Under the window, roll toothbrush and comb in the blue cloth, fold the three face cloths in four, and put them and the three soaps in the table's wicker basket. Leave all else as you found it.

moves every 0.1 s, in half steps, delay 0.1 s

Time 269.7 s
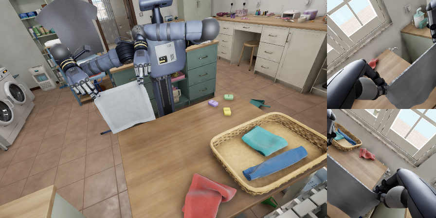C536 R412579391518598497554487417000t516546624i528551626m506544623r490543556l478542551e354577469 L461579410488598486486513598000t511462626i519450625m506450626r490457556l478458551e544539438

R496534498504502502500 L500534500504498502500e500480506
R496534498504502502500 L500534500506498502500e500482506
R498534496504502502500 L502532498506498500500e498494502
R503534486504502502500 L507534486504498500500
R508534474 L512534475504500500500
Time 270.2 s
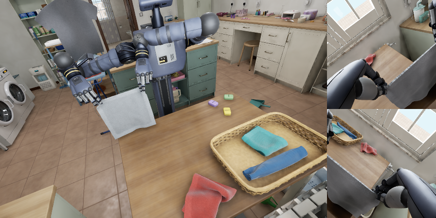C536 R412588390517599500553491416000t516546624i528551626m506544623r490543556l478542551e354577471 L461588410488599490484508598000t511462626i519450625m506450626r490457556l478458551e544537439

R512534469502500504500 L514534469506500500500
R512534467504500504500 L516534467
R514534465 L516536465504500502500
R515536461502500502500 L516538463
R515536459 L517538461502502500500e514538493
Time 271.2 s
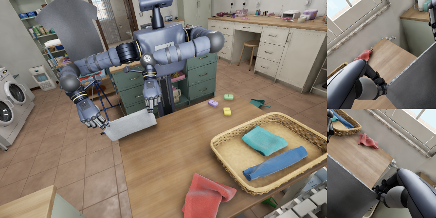C536 R419608371514599505554497416000t516546624i528551626m506544623r490543556l478542551e356567454 L468608390487599494484503599000t511462626i519449625m506450626r490457556l478458551e550558436

R512532467496500500500 L514534467498498500500e506536498
R510528471494500498500e507494486 L514530473494498500500e506540500
R508524474492502495500e505492484 L512526477492500499500e504544500
R508522476494502496500 L511524479494500500500e504538502
R505516486 L509516485496498500500e504520502
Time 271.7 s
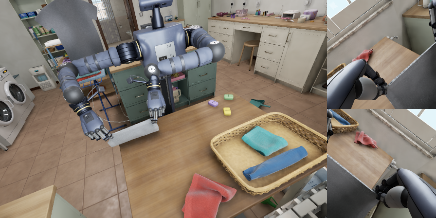C536 R422616363516599501553493416000t516546624i528551626m506544623r490543556l478542551e358564448 L471616382487599491484507599000t511462626i519449625m506450626r490457556l478458551e551568436

Le500502500
R500498498498500500500
hold
hold
R497502514492502495500 L501502514490500499500e504522502
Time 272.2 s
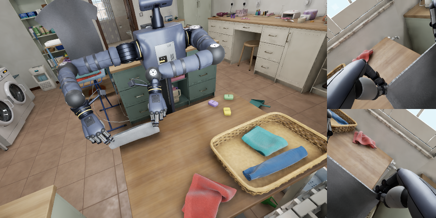C536 R422617361516599500553491416000t516546624i528551626m506544623r490543556l478542551e358564448 L471617381487599490483508598000t511462626i519450625m506450626r490457556l478458551e551568436

R492506528485502491500 L498506528482498497500e504538504
R490508535483502489500 L496508538480496497500e500546506
R490506537483502487500 L493508540480496497500e497548508
R487512539483502487500 L489514539480498497500e491552509
R483520541483504489500e491536576 L487520541480498497500e485554511
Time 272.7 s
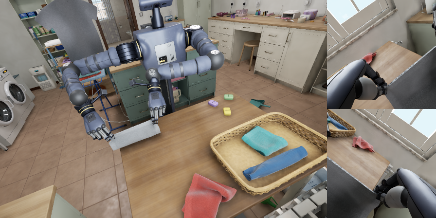C536 R421619369525596487550476417000t516546624i528551626m506544623r490543556l478542551e354570463 L470619388490596474482524595000t511462626i519449625m506450626r490457556l478458551e551580438

R481522543485504491500 L485522543480496497500e481556513
R483520543485502489500 L485524545482496497500e479554515
R483524541485502489500 L485526543484498497500e479554517
R484530537485502491500 L487530539484498497500e481556521
R484532537487502491500 L488532537484498497500e478556523
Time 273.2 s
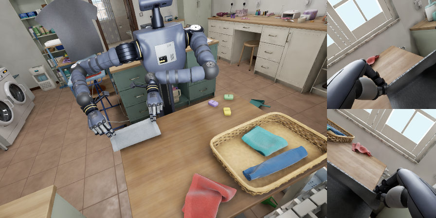C536 R417625379532591473545460420000t516546624i528551626m506544623r490543556l478542551e354579482 L466625399493591458480540590000t511462626i519449625m506450626r490457556l478458551e545595442

R486530535487502491500 L488530535484498497500e480552525
R493518522 L492520524
hold
hold
L502500496500500500500
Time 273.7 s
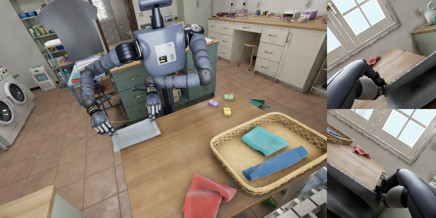C536 R415630385536587466542452423000t516546624i528551626m506544623r490543556l478542551e358587491 L464630405495587450480548586000t511462626i519450625m506450626r490457556l478458551e542602445

hold
hold
hold
hold
R498466498510498507500 L502468498514502503500e504510504
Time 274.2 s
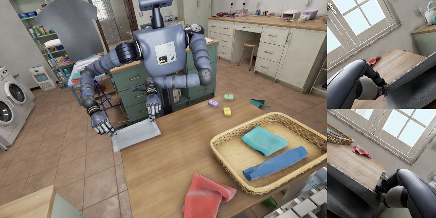C536 R415630385536587466542452423000t516546624i528551626m506544623r490543556l478542551e357587491 L464630404495587450480548585000t511462626i519450625m506450626r490457556l478458551e542602445

R498434498521496513500 L500436498528504504500
R502420498527496518500 L502422498532506504500e501466482
R502420498527496518500 L502422498530506506500e502436470
R498428504523496516500 L498430504526504504500e500430470
R493438512519498511500 L495438512524504504500e496438476
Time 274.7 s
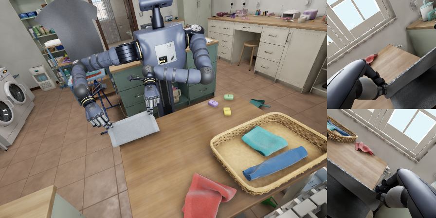C536 R414614385525595484549473417000t516546624i528551626m506544623r490543556l478542551e353572482 L464614405490595472481526595000t511462626i519450625m506450626r490457556l478458551e542592441

R493442516517498511500 L493440516520502503500e493442480
R493442518517496511500 L495442518520502503500e495440482
R495442516515496511500 L497442516520504501500e497438484
R495442516515498509500 L495442516518504503500e497438486
R490438523515498509500 L490436523516502503500e493430488
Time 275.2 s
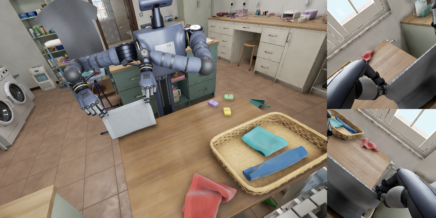C536 R412599390516599499553491416000t516546624i528551626m506544623r490543556l478542551e353569477 L462599409488599489484508598000t511462626i519450625m506450626r490457556l478458551e541577436

R486432531513498509500 L488430533516502503500e493416490
R486428537512498507500e499496492 L486428537516504501500e490412493
R485432539512498507500e501496482 L485432539514504501500e492418497
R488454537512498507500 L488452537512502503500e494432502
R488478535510498507500 L488478535510500503500e494448504
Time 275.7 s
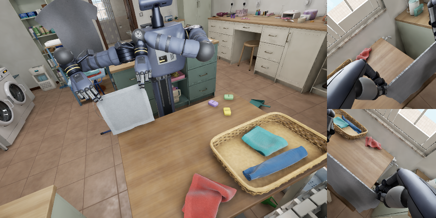C536 R409582399509599511554504416000t516547624i528551626m506544623r490543556l478542551e353569474 L458582419486599502485496599000t511462626i519450625m506450626r490457556l478458551e538557435

R486490533508498505500 L488490535510502501500e496458504
R486494533506498504500 L488494535508502501500e498464504
R490502527 L490502527e498472504
R493510518 L495512520e498478504
R495516512502500500500 L497516514e502486502
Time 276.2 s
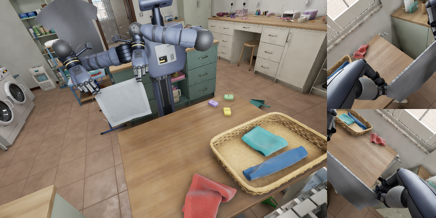C536 R406581407506599515555510417000t516547624i528551626m506544623r490543556l478542551e353570479 L455581427485599508486490598000t511462626i519450625m506450626r490457556l478458551e537548436

R495518510 L497516512e504486502
R496522506 L499522508e504488502
R498526502 L500526504e506494500
R500528500 L502528502e506496500
R500526500 L502526500e506496500
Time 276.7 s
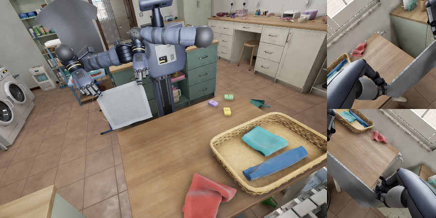C536 R405587409506599516555510417000t516547624i528551626m506544623r490543556l478542551e353571483 L454587428485599508486490598000t511462626i519450625m506450626r490457556l478458551e538546436

R500516500 L502516500e506496500
Le504496500
L502502502
R500500502
hold
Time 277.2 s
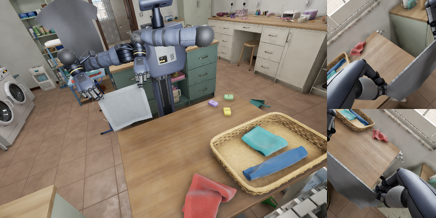C536 R405590409506599516555510417000t516547624i528551626m506544623r490543556l478542551e353571485 L455590428485599508486490598000t511462626i519450625m506450626r490457556l478458551e538546436

hold
R498500500
hold
hold
hold
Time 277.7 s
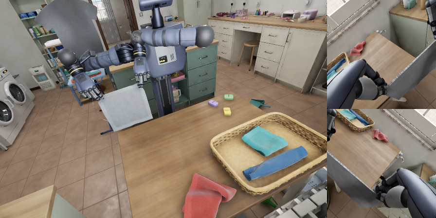C536 R405590409506599516555510417000t516547624i528551626m506544623r490543556l478542551e353571485 L455590428485599508486490598000t511462626i519450625m506450626r490457556l478458551e538546436

hold
hold
hold
hold
hold
